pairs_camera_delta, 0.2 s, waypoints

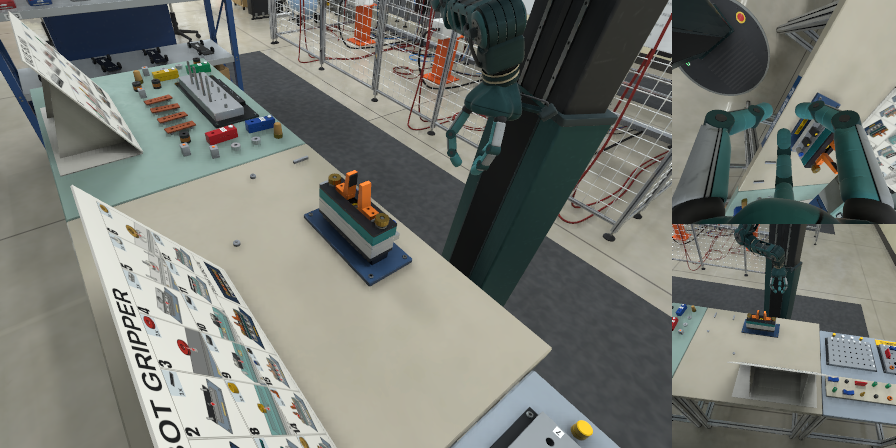R 262 -118 718, -20 88 44, -79 13 -60, 32, tips 0 -25 153, 21 12 152, -21 12 153. Base. Camera 551, 4 -73 -68

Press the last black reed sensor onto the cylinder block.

position x=+0 y=+0 z=+0 grip=+1 index index_x=+0 index_y=+0 index_z=+0 middle middle_x=+0 middle_y=+0 middle_z=+0 | base forward=-49 left=+0 turn_left=+0.0
